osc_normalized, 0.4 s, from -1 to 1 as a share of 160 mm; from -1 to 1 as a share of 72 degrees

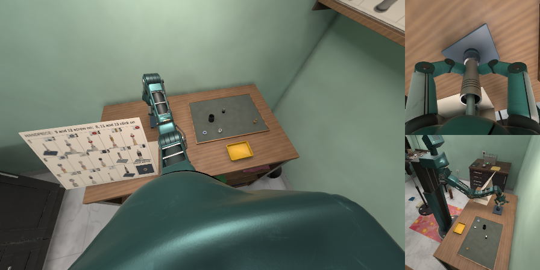R 667 23 905, 0 0 -100, -92 -40 0, 24, tips 0 -22 136, 16 9 136, -18 10 136. Base. Camera 97 -25 1493, 48 -19 -86, -36 -93 0

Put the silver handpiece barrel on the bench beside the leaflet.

[0.004, -0.003, 0.012, 0.003, -0.001, 0.609, 0.89, 0.000, 0.043, -0.022, -0.044, -0.024, -0.030, 0.047, -0.031, -0.035, 0.000, 0.000, 0.000]
